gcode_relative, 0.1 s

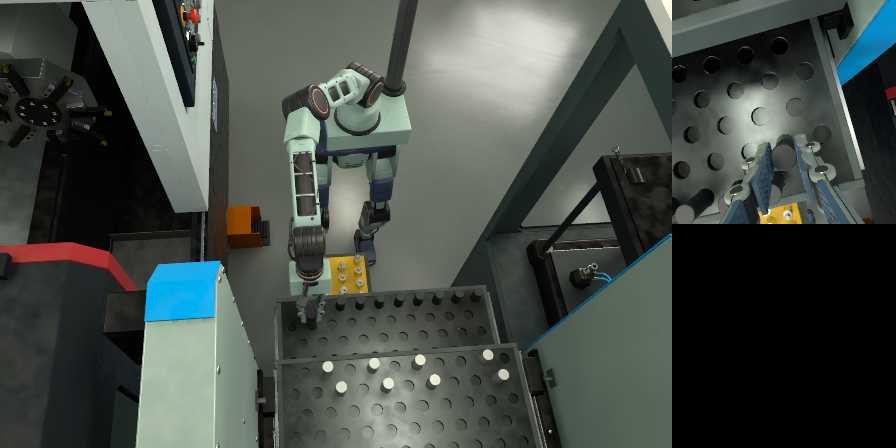R 685 -224 358, 26 -1 -97, -5 -100 0, 24. Base. Camera 1144 -276 1723, -46 10 -88, 13 99 4

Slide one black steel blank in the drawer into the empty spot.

G91 G1 X-10.5 Y-4.9 Z3.1 A0.0 B0.0 C0.0 S14.0
